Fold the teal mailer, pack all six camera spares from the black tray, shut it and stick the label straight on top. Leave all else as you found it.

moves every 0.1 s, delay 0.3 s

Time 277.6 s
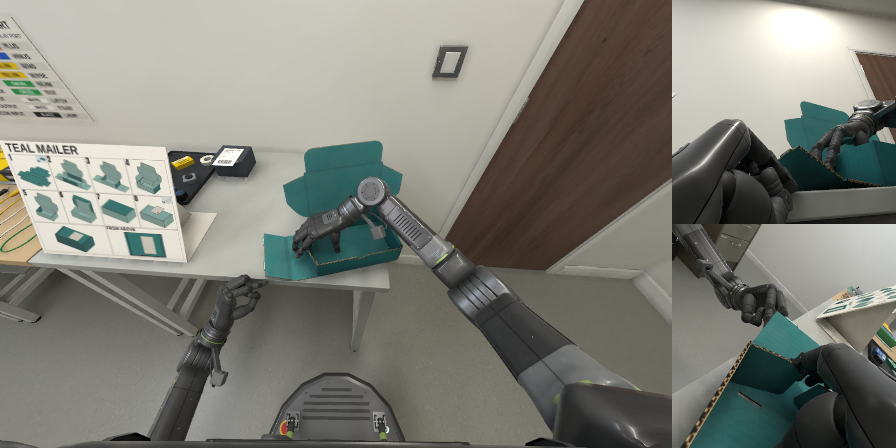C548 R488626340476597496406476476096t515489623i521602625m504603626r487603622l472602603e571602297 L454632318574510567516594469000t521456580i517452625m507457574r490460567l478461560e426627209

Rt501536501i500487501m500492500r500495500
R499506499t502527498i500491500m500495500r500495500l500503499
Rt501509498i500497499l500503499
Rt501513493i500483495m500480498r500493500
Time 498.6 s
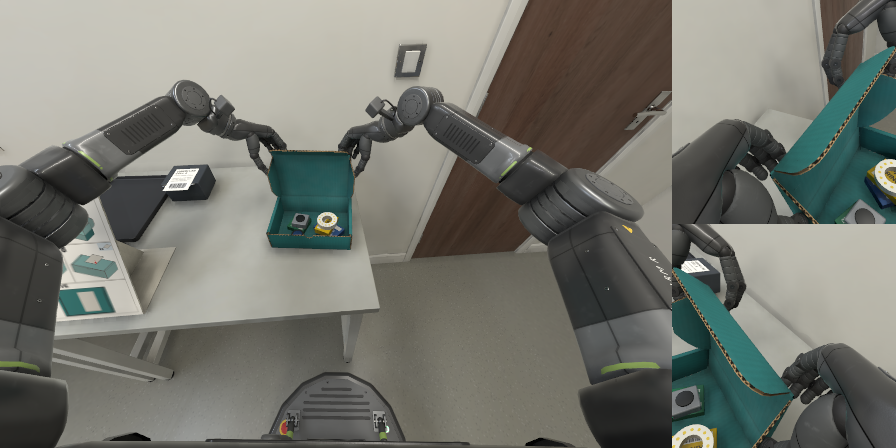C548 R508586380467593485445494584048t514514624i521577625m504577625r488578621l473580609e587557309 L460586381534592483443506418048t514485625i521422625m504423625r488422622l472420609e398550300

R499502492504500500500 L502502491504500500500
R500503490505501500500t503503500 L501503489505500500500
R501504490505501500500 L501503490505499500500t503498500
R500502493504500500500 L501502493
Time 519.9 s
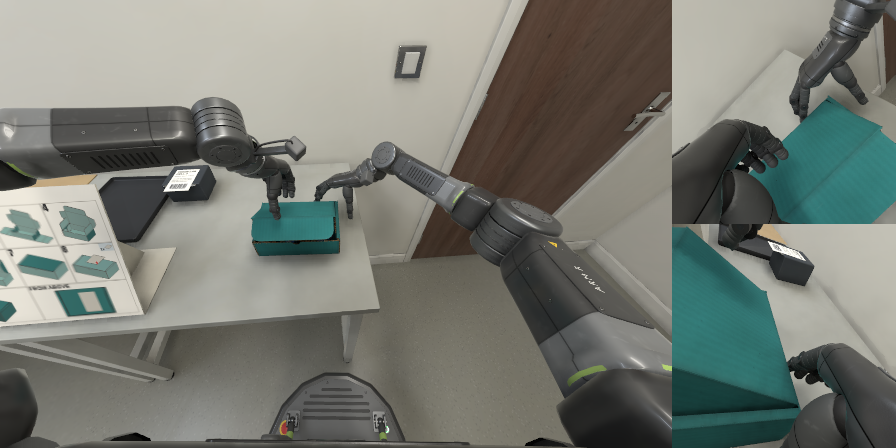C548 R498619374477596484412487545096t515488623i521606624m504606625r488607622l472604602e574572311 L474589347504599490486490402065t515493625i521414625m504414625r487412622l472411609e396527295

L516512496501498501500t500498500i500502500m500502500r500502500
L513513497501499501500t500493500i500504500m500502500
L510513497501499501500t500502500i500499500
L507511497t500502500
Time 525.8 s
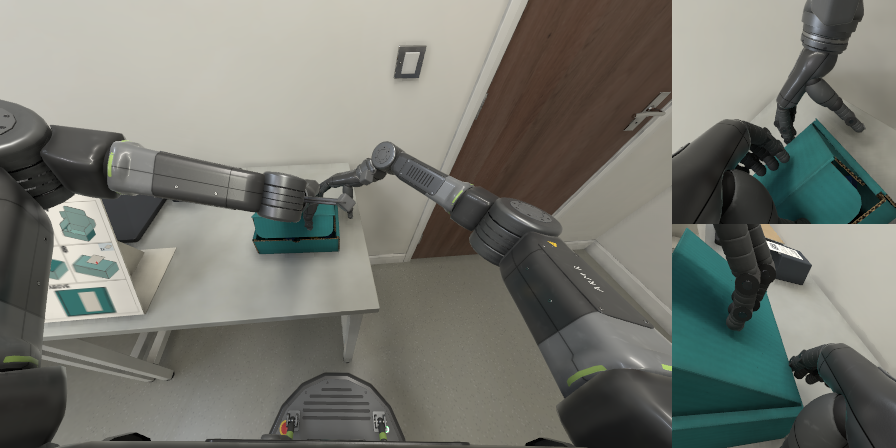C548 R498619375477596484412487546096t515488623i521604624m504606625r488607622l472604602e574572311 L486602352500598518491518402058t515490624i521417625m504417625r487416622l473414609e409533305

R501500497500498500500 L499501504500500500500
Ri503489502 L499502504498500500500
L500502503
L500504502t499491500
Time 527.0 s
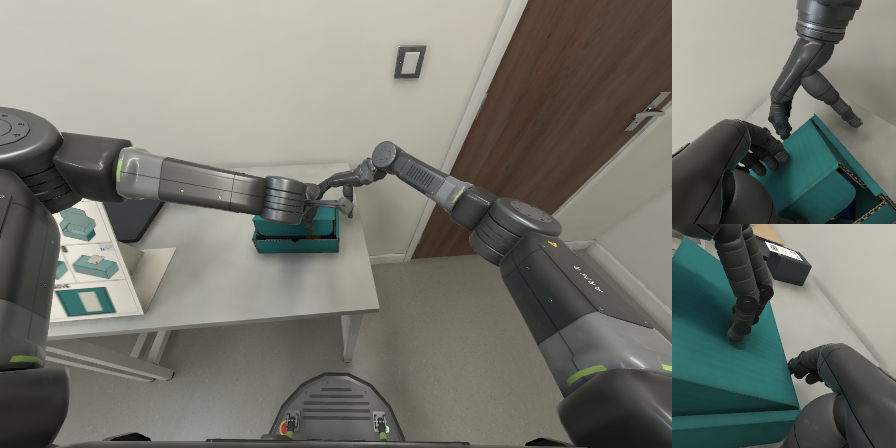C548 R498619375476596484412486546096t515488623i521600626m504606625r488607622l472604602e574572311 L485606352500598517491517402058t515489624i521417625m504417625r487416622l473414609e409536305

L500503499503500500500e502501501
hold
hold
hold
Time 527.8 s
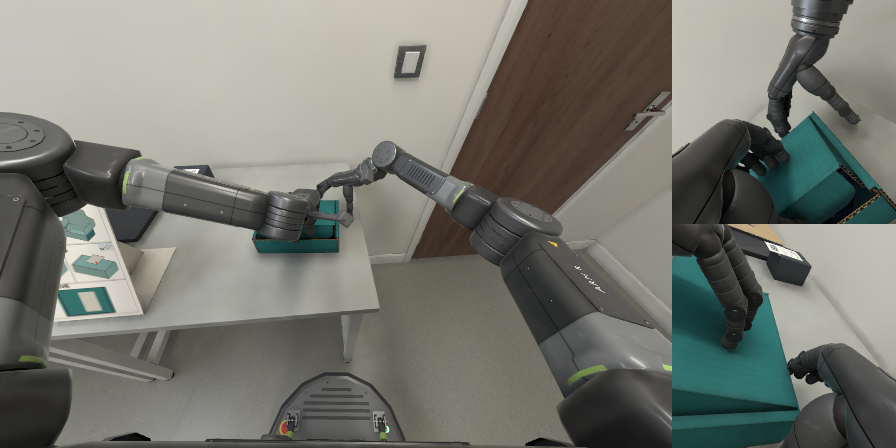C548 R498619375476596484412486546096t515488623i521599626m504606625r488607622l472604602e574572311 L485608351500597523491523403058t515489625i521416625m504416625r487416622l473414609e410537306

L501500495495500500500t501504500i500492500m500494500r500494500l500495498
Ri502494501 L500500496494500500500t501501500i500499500m500498500r500498500l500497499
Ri501497501 L500500496494500500500t501507500i499496500m500494500r500494500l500494498
L500500496494500500500t501507500i500498500
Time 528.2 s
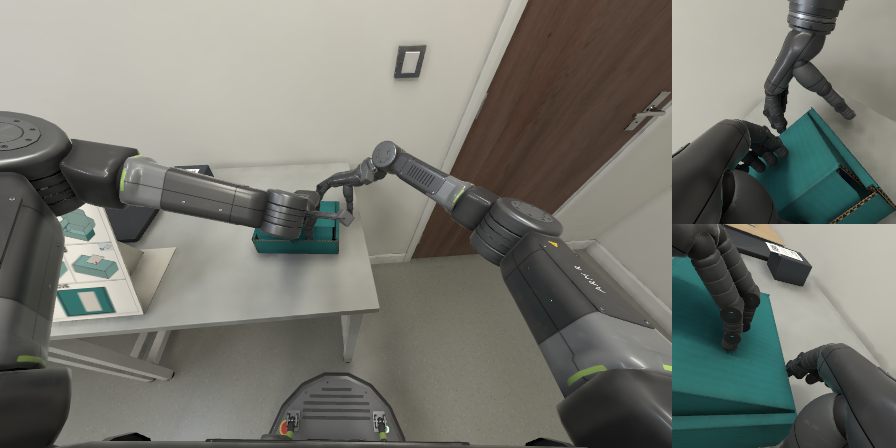C548 R498619375476596484412486546096t515488623i522596627m504606625r488607622l472604602e574572311 L485608350500598518491518402068t514493624i522410625m504410625r487411622l473410609e409537306

Ri500499500 L500501496493500500500t500506500m500496501
Ri500501499 L500503497492500500500t500503500m500498501
Ri500503499 L500505497492500500500
Ri500502500 L500506497493500500500
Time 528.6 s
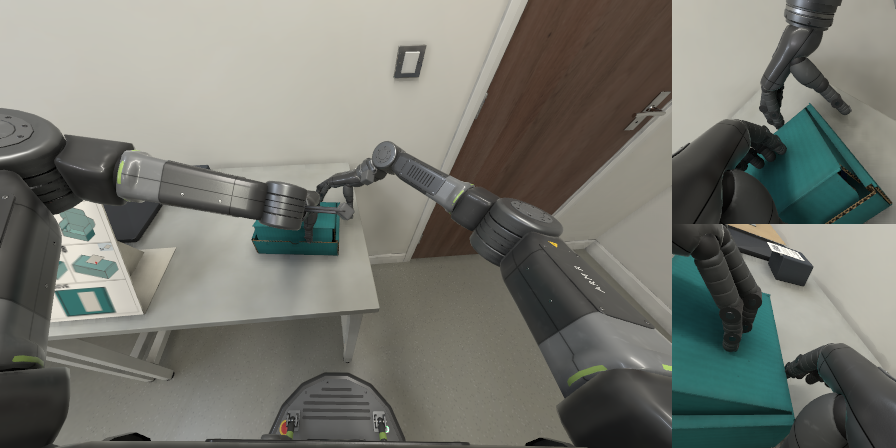C548 R498619375477596484412486545096t515488623i522594628m504606625r488607622l472604602e574572311 L485608348500599511491511401081t515500625i521404625m504404625r487405622l473406607e409536305

Ri499501500 L500507497494500500500m500501501
Ri499501500 L500507498
Ri499502499 L500506498496501500500m500502501
Ri500507498 L500505498m500503501e503499501
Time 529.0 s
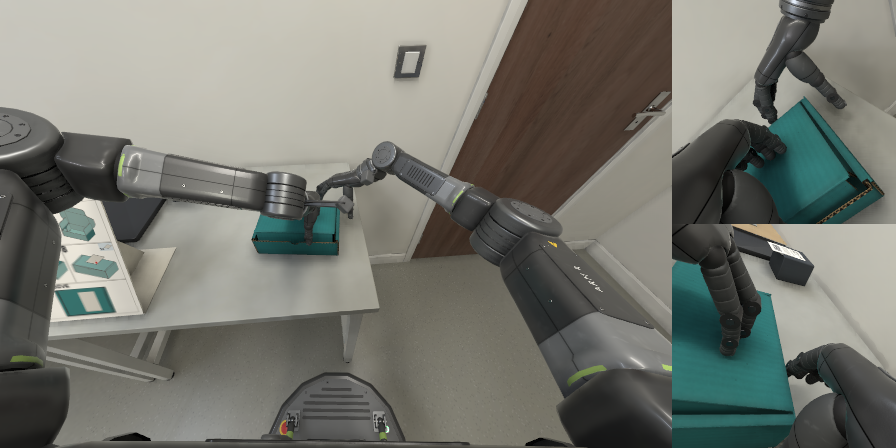C548 R498619375477596484412486545096t515488623i522596627m504606625r488607622l472604602e574572311 L485609348500600502492502400084t515502625i521404625m504402625r487405622l473405607e409535305

Ri500508498 L500505498497500500500
Ri500507498 L500504497m500503500
Ri500503499 L500504497m500503500
Lm500504500
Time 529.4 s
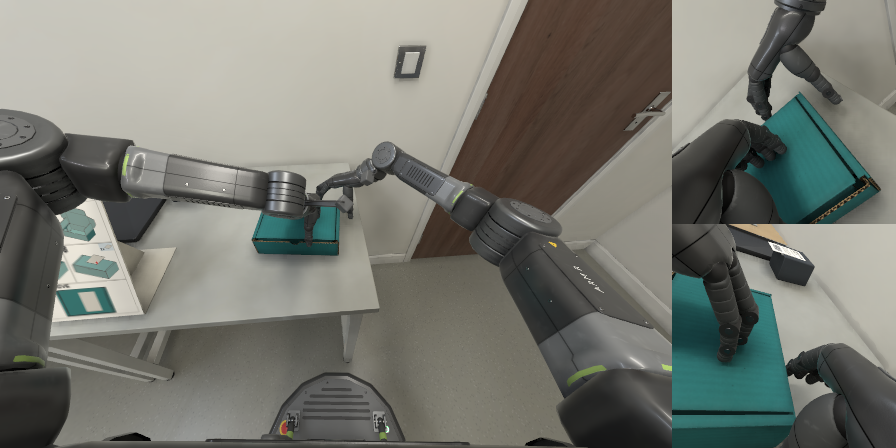C548 R498620375477596484412486545096t515488623i521603625m504606625r488607622l472604602e574572311 L485611348500600499491499400083t515502625i521404625m504403626r487405622l473405607e410536306

Lm500505500
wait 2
R502495503 L500497497m500504501
R503490506 L500493497
R504486509 L499487497m500503501
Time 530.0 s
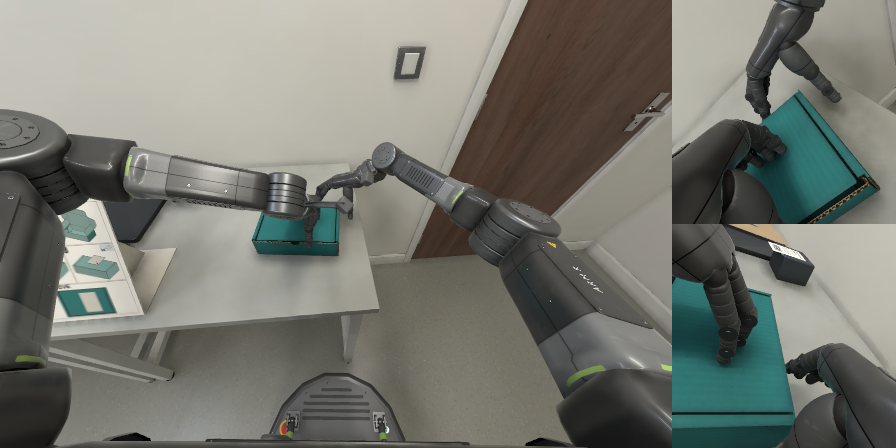C548 R498620375477596484412486545096t515488623i521603625m504606625r487607622l472604602e574572311 L485612348500600498491498400083t515502625i521404625m504404625r487405622l473405607e410536306

R505484508 L499484498m500499500
R506483507500501500500 L498481498m500497500
R506482505501502500500 L496480499m500497499
R506481502503504500500e512490500 L492476500501501499500
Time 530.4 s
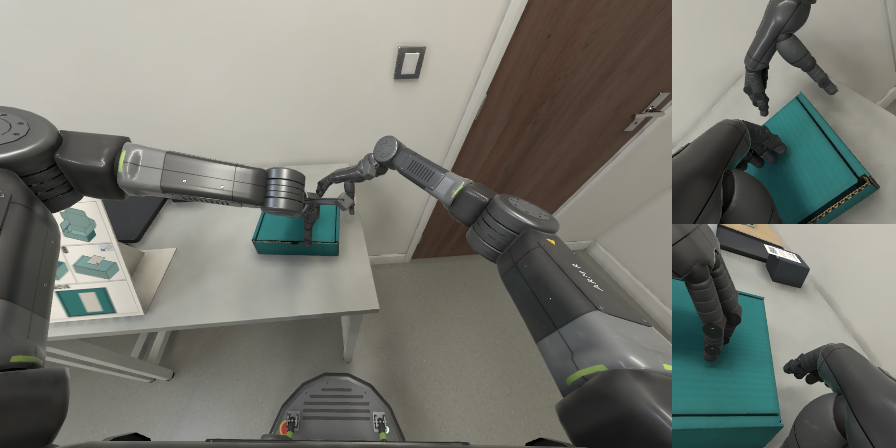C548 R499616378477596484412486545096t515488623i521603625m504606625r487607622l472604602e572570312 L485609347500600497491497400081t515502625i521404625m504408626r487405622l473405607e409535305

R506481500504506501500e520490498 L488474500503502499500
R506479500506508501500 L483470500504502498500
R506478499507510502500t500502501i500501500m500498500r500498500l500499501 L480468501505502497500t500498500i500503500m500502500r500502500l499500500e476489480
R506477499509513502500t500505501i500499500m500499500 L479467503505503497500t500496500i500502500e474490478
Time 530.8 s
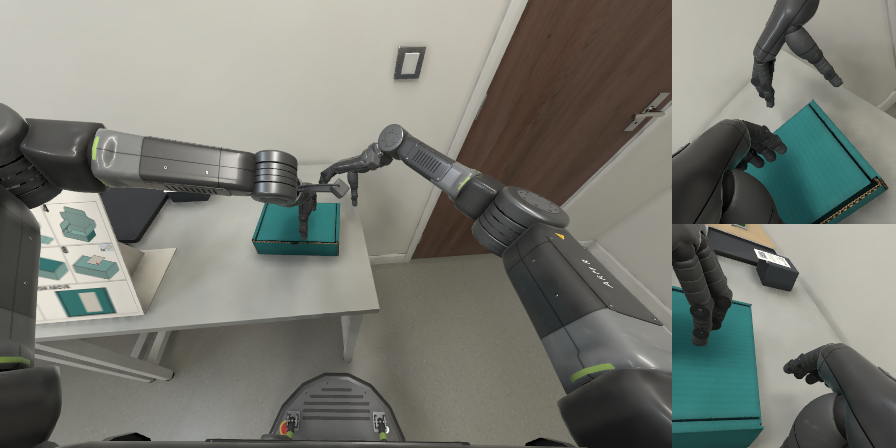C548 R502608380476596488414485549096t515488623i521603625m504606625r488607622l472604602e576565312 L482599347501600499490499400082t515502625i521404625m504405625r487405622l473405607e404530301

R506477498510515502500t500502501i500501500m500498500 L479466504505503497500t500488501i500506501m500504500e475492477
R506478498511515502500 L482466504506503497500t500499500i500501500m500501500e478495479
R506479498511516502500t500501500i500499500m500498500r500498500 L486466504506503497500t500500499i500502499m500502500r500502500l499500500e482495481
R506481498511516503500m500498500l500499501 L489463507506504496500t500501499i500499499l499500500e486494483
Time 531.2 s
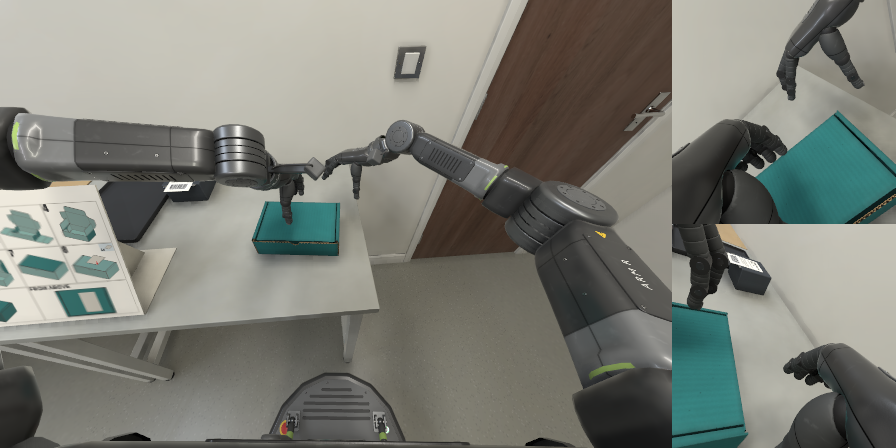C548 R504601381473596501422478559096t515490624i521602625m504605625r488605622l472603603e585562310 L475588348505600505487505401077t515499625i521406625m504406625r487406622l472407608e397527295

R506485498511516503500m500498500 L490463509506504496500t500492500i500503500m500503500r500503500l500501500
R506487499511515503500 L491460512507504496500t500498500m500501500
R507490500510515503500t500502501i500499500m500497500r500498500l500498501 L492460513508504496500i500503500m500503500l500501500
R508494500509514502500t500504502i500497501m500499500 L492458515509504495500r500502500l500499500
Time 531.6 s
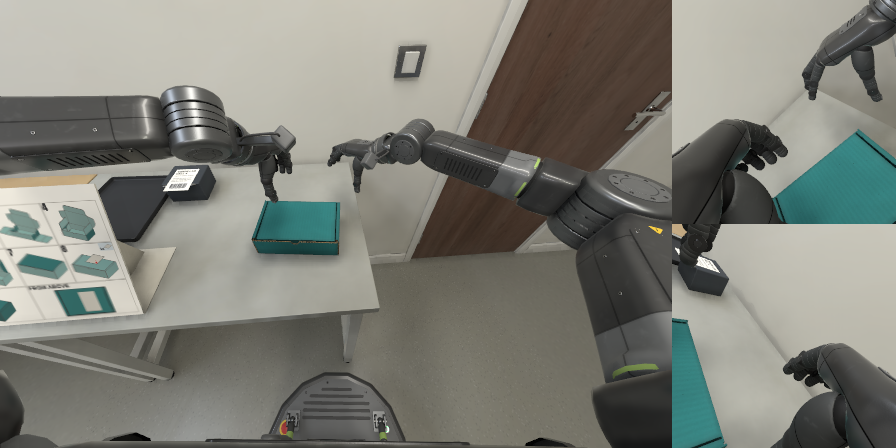C548 R506593381473594521437466570096t515491624i521601625m504603625r488603622l472603603e595555306 L469574351510599512483514402072t515496624i521409625m504409625r487408622l472409609e389524287

R509496502509514502500t500501500i500499500m500498500l499500500 L492458516509504495500t499500500i500502500m500503500l499499500
R509499504509513502500t500503501i500497501 L492459517508504495500t500496500i500502500m500501500r500503500e496496492
R511501507509513502500t500499500i500499500m500498500r500498500l499500500 L493461517508504496500t500491500i500505500m500501500r500504500l500501500e497495494
R513502511509513502500t500502501i500499500r500497500 L493465515508504496500t500499500i500501500e498497496
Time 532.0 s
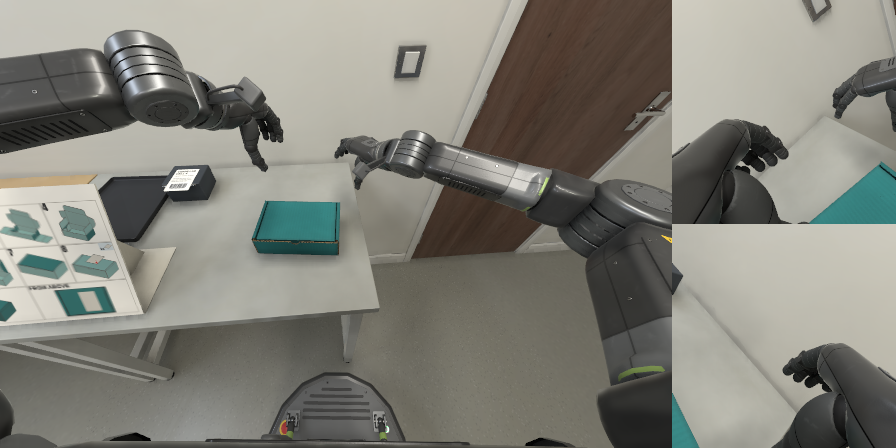C548 R509590382475589539453454575091t515494625i521600626m504601625r488601622l473598605e599557304 L466558357517596522479526406067t515494624i521412625m504412625r487411622l473412610e385524282

R514502514510513502500t500513502i500493501m500496500 L495468513507504496500t500492500i500505500m500504500
R515504516509513502500t500499499i500500499m500499500 L496474511506503496500t500503500i500500501m500503500
R515503518509513501500t500498499i500501500m500499500r500497500l499500500 L497479509505502497500i500499500
R516504520509513501500t500507500i500496500m500496500r500498500l499500500e490517501 L499487505i500498500
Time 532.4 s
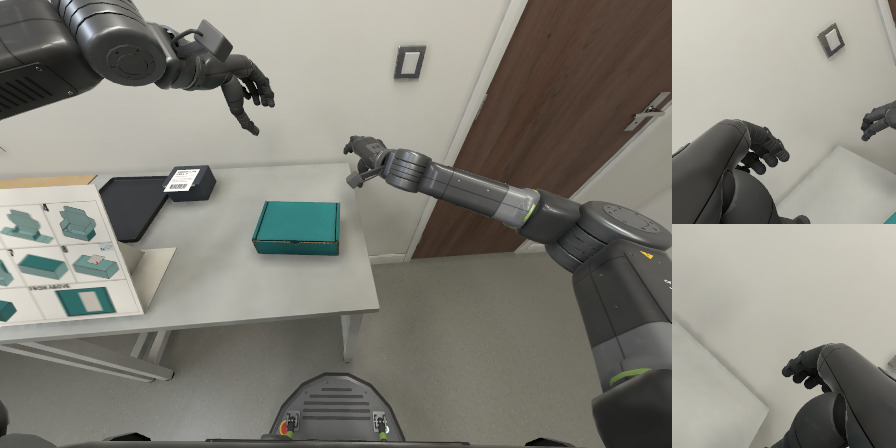C548 R514591387482582555470442576084t515498626i521596626m504598625r488599622l472597606e599568302 L463542365524592532475538411059t515488624i521416625m504414625r487415622l473413610e384522280

R517505520510513502500t500500499i500499500m500498500l500501500e489516501
R517505521509513502500t500507501i500496500m500497500
R516504521509512502500t500494498i500502499m500498500r500498500l500499501
R514504520508511501500t500497499m500499500r500497500
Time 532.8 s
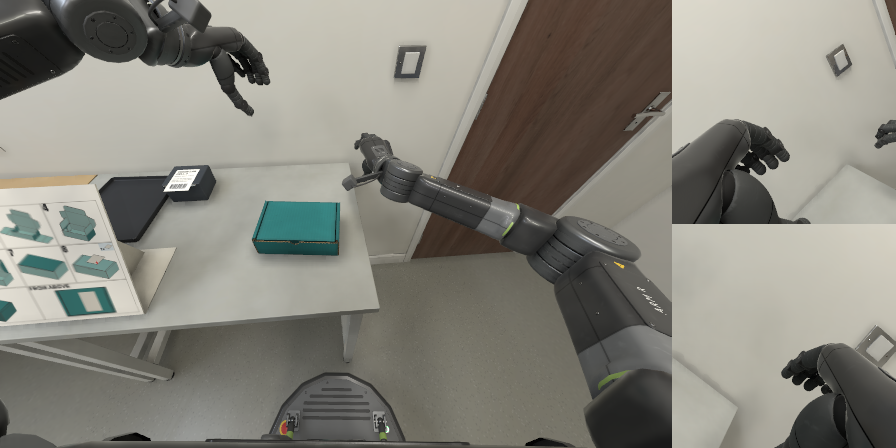C548 R520592396491574567485433572076t515503626i521593626m504595625r488596622l472595607e595575302 L462537368527589535474542413060t515491624i521415626m504415625r487415622l473413610e384522280

R514505520507510501500t500509500i500496500m500497500r500497500
R513504518506509501500t500501500i500498500m500499500
R512505516506508501500t500506500i500496500m500498500
R510504513505507501500t500496499i500501500m500501500
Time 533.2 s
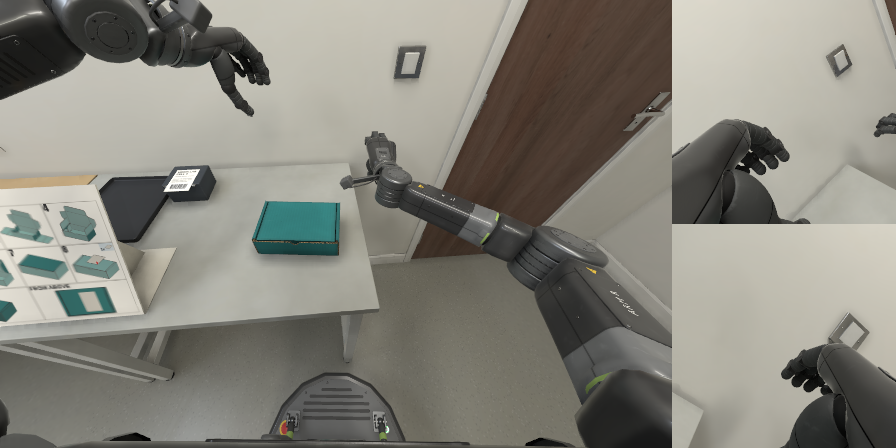C548 R526594405500566575497425566077t515502625i521593625m504593625r488594622l472593608e590581303 L462537368527589535474542413060t515491624i521415626m504415625r487415622l473413610e384522280

R508503510504505501500
R506501506m500501500
R502500502501501500500t500498500
hold
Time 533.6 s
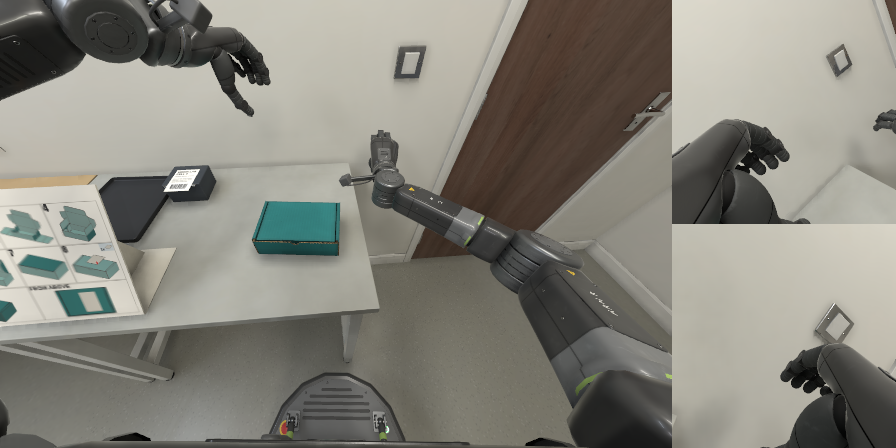C548 R530596411506562579504421562073t515504625i521591626m504592625r488593622l473593608e586583303 L462537368527589535474542413060t515491624i521415626m504415625r487415622l473413610e384522280

hold
hold
hold
hold
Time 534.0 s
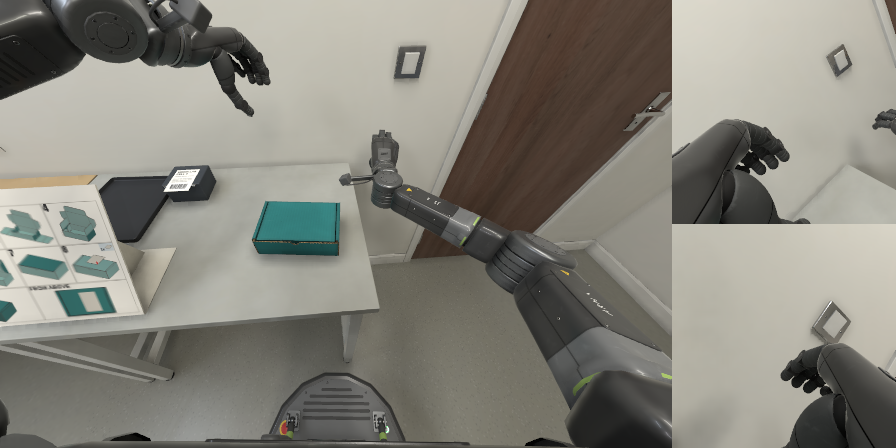C548 R531597412507561579505420560076t515501624i521592626m504593625r488593622l473593608e584584304 L462537368527589535474542413060t515491624i521415626m504415625r487415622l473413610e384522280

R502498499 L502499499
hold
R502498499
L501498498
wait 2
B500500503
B501501511
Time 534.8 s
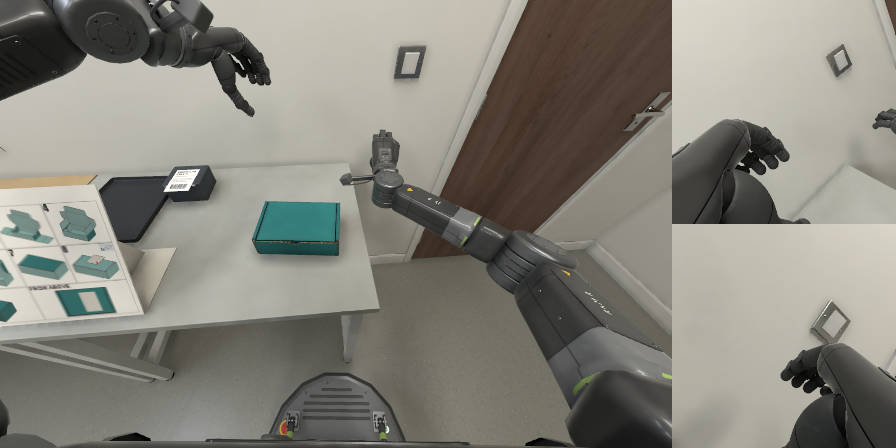C548 R531596412507561579505420560076t515501624i521592626m504593625r488593622l473593608e585584304 L463537368527589535474542413060t515491624i521415626m504415625r487415622l473413610e384522280

B502503523
B503506536
B504507548
B505509558
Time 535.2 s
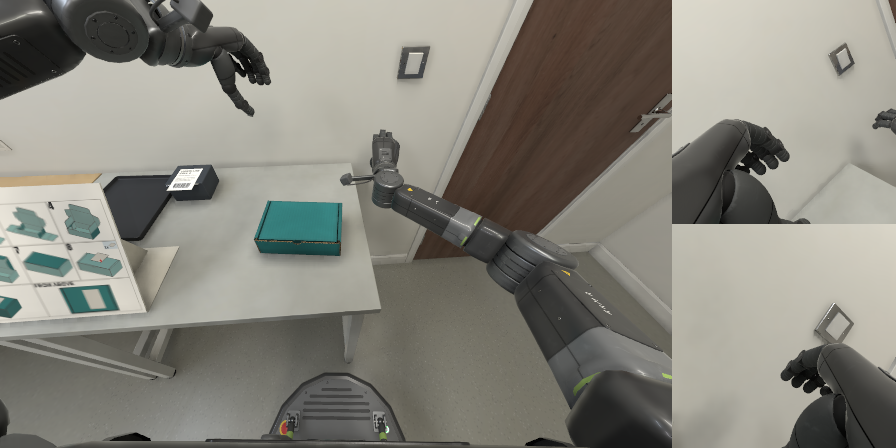C548 R531596412507561579505420560076t515501624i521592626m504593625r488593622l472593608e584584304 L463537368527589535474542413060t515491624i521415626m504415625r487415622l473413610e384522280

B505510567
B505511574
B506511578
B506512581
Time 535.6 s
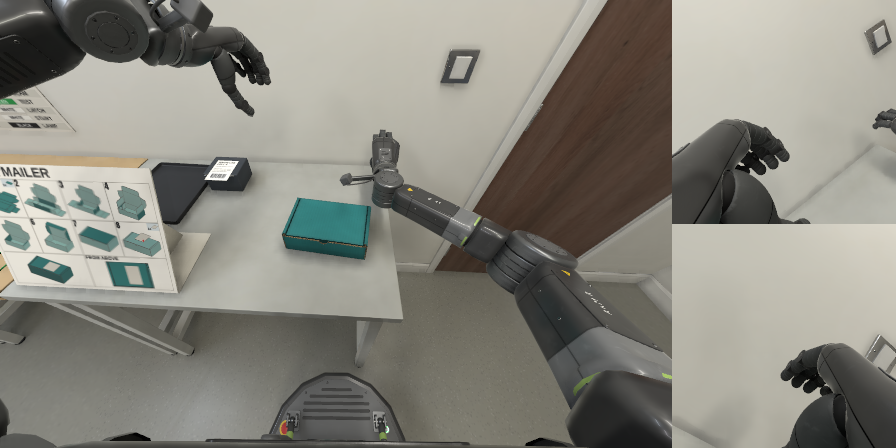C548 R531596412507561579505421561076t515501624i521592626m504593625r488593622l472593608e584584303 L463537368527589535474542413060t515491624i521415626m504415625r487415622l473413610e384522280

L501499499 B506512581
B506511580
B506510574
B505510569
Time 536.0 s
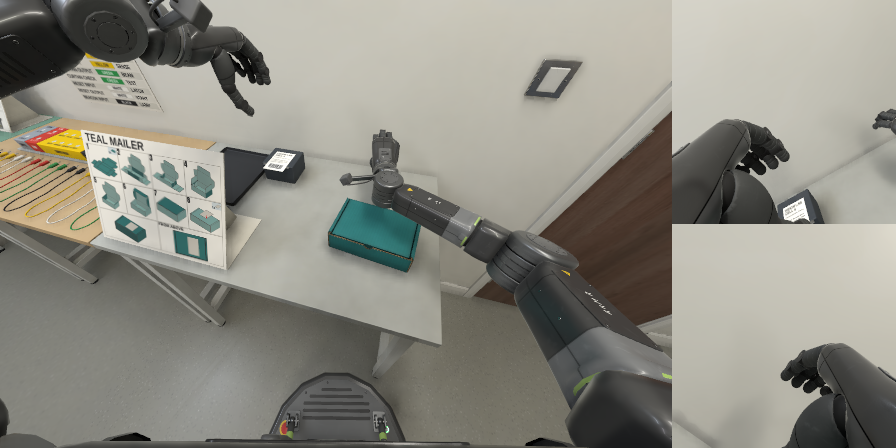C548 R531596412507561579505421561076t515501624i521592626m504593625r488593622l472593608e584584303 L463537367527589535474542413060t515491624i521415626m504415625r487415622l473413610e384522279

B504509561
B504508552
B504506541
B503504528
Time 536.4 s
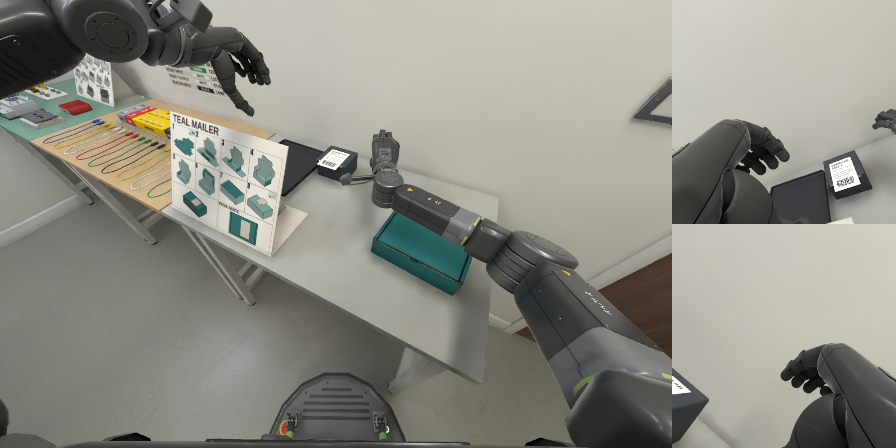C548 R531596412508561579505421561076t515501624i521592626m504593625r488593622l472593608e585584303 L463537367528589535474542413060t515491624i521415626m504415625r487415622l473413610e384522279

B501502515
hold
hold
hold
